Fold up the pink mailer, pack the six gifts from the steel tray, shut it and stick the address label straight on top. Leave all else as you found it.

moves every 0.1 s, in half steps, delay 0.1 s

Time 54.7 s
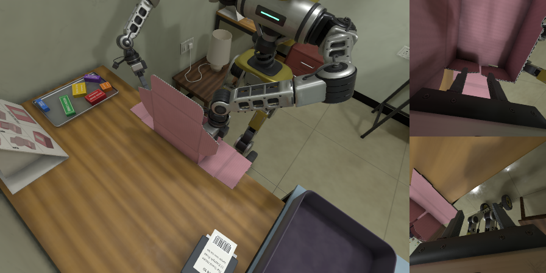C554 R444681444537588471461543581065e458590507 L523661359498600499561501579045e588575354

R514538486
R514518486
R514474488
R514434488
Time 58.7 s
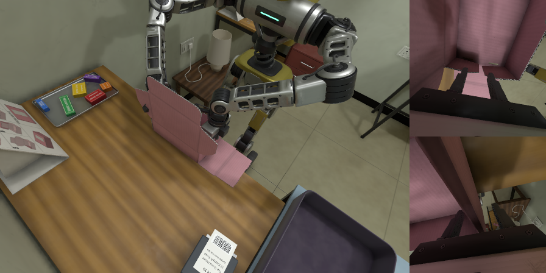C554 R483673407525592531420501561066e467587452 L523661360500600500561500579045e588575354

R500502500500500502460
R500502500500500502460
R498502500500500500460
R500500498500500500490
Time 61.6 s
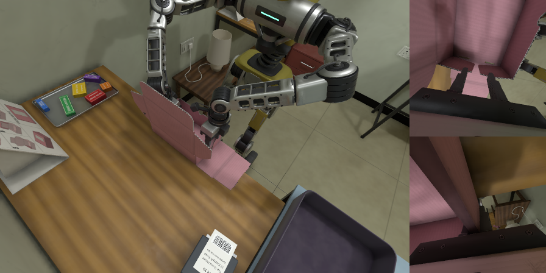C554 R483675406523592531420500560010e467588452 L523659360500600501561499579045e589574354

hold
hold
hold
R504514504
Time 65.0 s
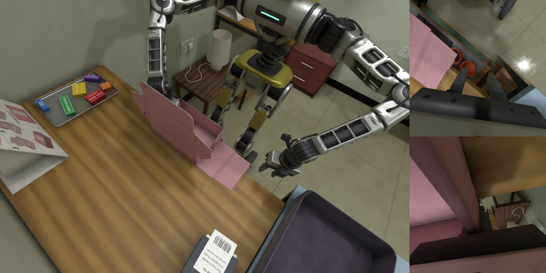C554 R482676406522593530420500561009e467588452 L579675339484598513596519478045e645582353

hold
L488528506508500510520
L478554512516500522500
L474562515521500526500
L476554515519500524500
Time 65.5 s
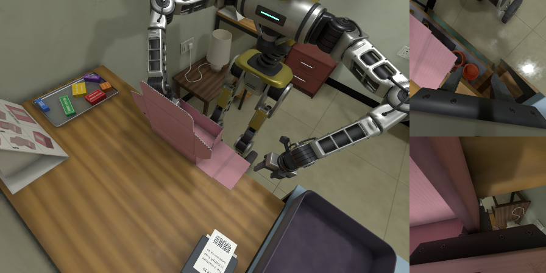C554 R482676406522593530420500561009e467588452 L577680341477596519594527479065e644585353

L478542512512500518500
L482522510508500512500
L484478510504500506500
L484436512
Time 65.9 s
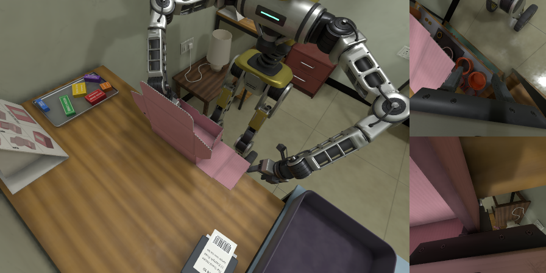C554 R482676406522593530420500561009e467588452 L573689344464589528589541483065e641593353

L480416512498504502500
L470416519498508504500
L461424523496514504500e504466498
L453430525492518504500e488468492
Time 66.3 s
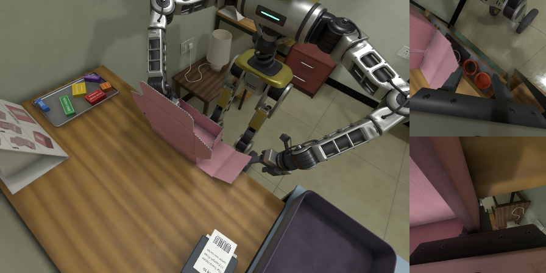C554 R482676406522593530420500561009e467588452 L569673346463588528588543480065e646587354

L445436529492522506500
L439440533492524508500
L433452538492524510500
L427464540494524514500
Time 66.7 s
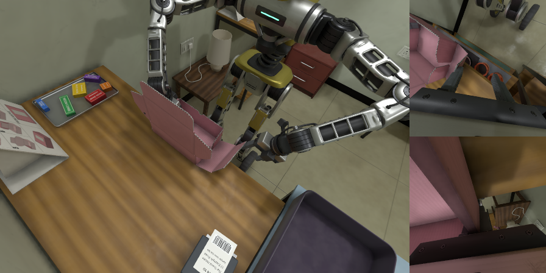C554 R482676406522593530420500561009e467588452 L559659352463588529582546465065e643581353

L423478544500522522500
L421490548507518526500
L423504552513512528500e462530493
L427516552515506528500e460536495
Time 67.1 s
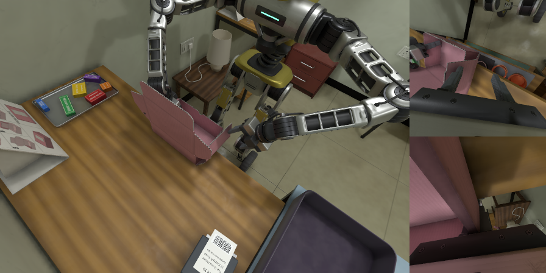C554 R482676406522593530420500561009e467588452 L543653362455582535567557453065e635583350

L439528539512502520500
L455534525508500510500
L468528515496498494500
L478520508484500478500
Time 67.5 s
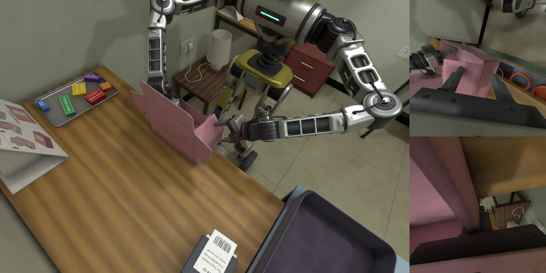C554 R482676406522593530421500561009e467588452 L530658370445571543556570456065e627591349

L482512506477500471500
L486510506475500469500
L490510504475500469500
L494510502475500467500
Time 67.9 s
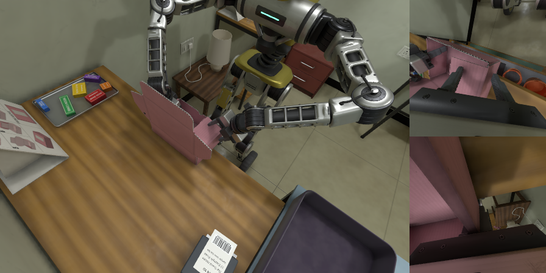C554 R482676406522593530421500561009e467588452 L526660372459585532567553448065e614583348

L496510500475498467500e424454514
L496512500475498469500e422456520
L496514498475500471500
L498516498477500469500
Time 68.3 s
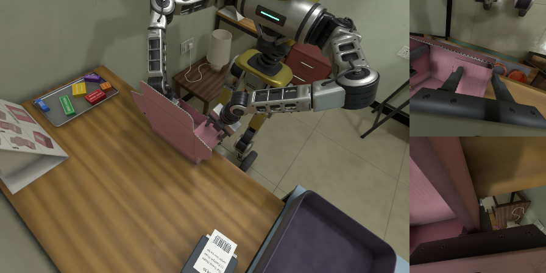C554 R482676406522593530421500561009e467588452 L525662373479597516577526441065e598573351

L498520498485500468500
L498524498495502468500
L502528496509502472500
L508530494523500473500
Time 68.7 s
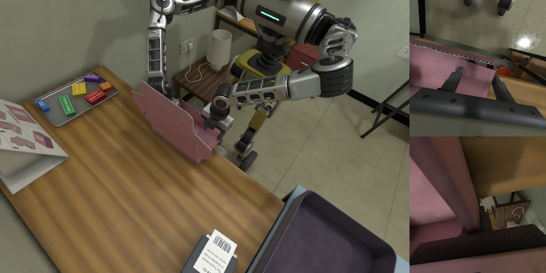C554 R482676406522593530421500561009e467588452 L525666373502600505579502439065e584573356

L514530490529500475500
L518528488529500477500
L518522486526500481500
L518516486520500486500
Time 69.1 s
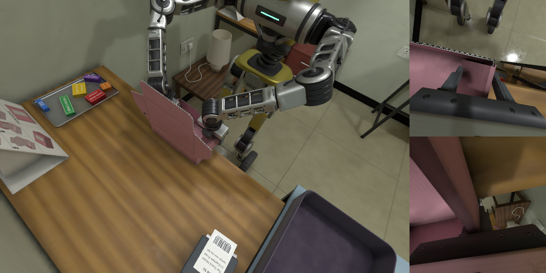C554 R482676406522593530421500561009e467588452 L528671371519595523579499439065e580584358

hold
L504504496
hold
hold
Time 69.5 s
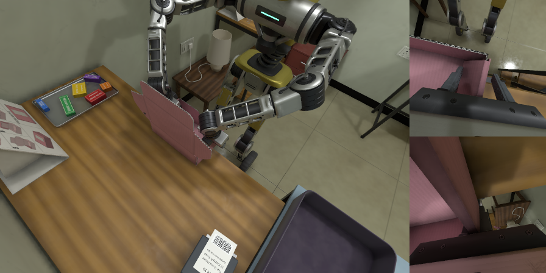C554 R482676406522593530421500561009e467588452 L530673370525591532579500439065e579588359

hold
L500502498502500498460
L500502498502500498460
L500502498500500500460
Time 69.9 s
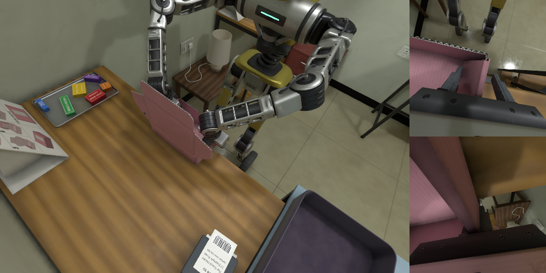C554 R483676406522593530421500561009e467588452 L530673370525591532579500439050e579588359

L500502498498500500465
hold
hold
hold
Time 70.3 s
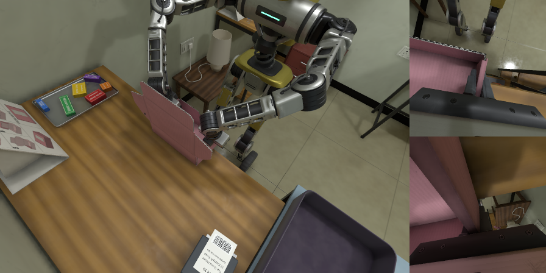C554 R483676406522593530420500561009e467588451 L531672369525591532579499439009e580588359

hold
L496510500502500500497
L496514500
L496518500
L496524500500500500509
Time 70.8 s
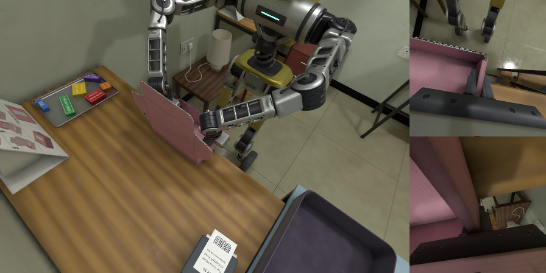C554 R483676406523593530420500561009e468589451 L531672369525591531579499439009e579588359

L496528500
L498522502502500500509
L498518504
hold
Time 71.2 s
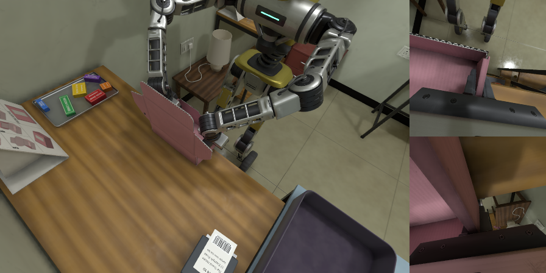C554 R483676406523593530420500561009e467589451 L530675369525592531579499439010e579590359

L498514504
hold
hold
R500508504502500498500 L498506502502500498490
R500500500500500498500 L502500500500500500500
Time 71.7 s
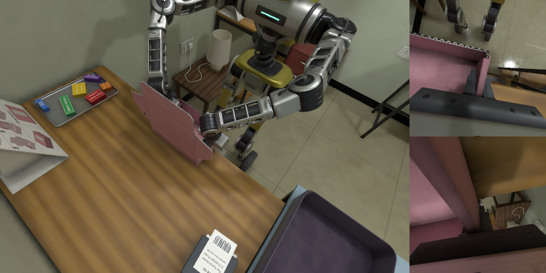C554 R483676406523593530420500561009e468589451 L530675369525592530579499439010e579590359

R516498492498500500500 L518498492
R536498481 L536498483
R545498477 L547498477
R547500477 L548500479e534484481
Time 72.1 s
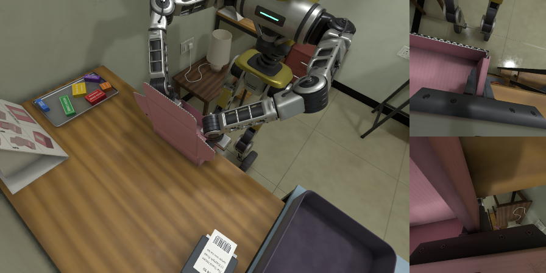C554 R486676404523593529420500561009e468588450 L534675367524592530579499439009e583588357

R546500479500502500500 L546502479
R542500481 L542500481
R526500487 L526500487
L510500496
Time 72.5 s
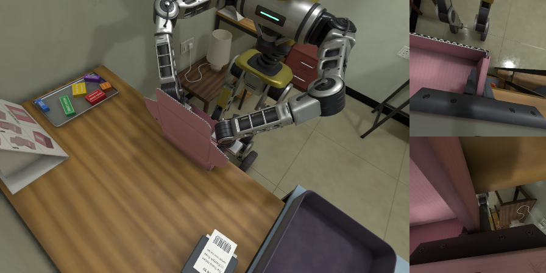C554 R496676400523593530421500561009e472589445 L543675362524592530579499439009e591585353

hold
R500500500
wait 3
R500498500
hold
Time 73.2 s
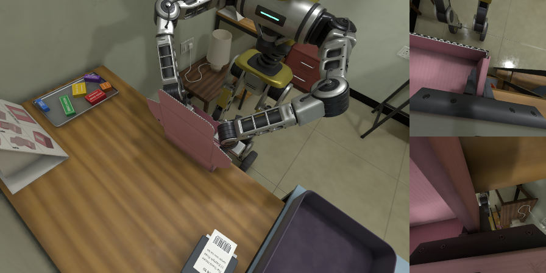C554 R497675399523593530421500561009e473589445 L545675362524592530579499439009e592585353

hold
hold
B504500502
B515500510
B530501520
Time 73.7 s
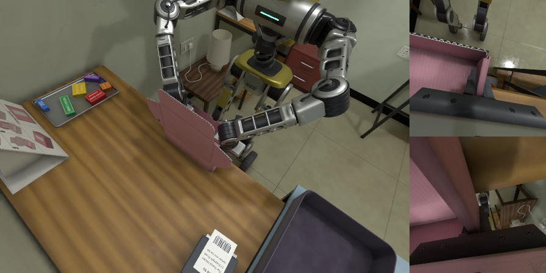C554 R497675398522593530420500561009e472589444 L545675361524592530579499439009e592585352

B545501529
L500504496 B554501534
B557502537
R500500498 B554502535
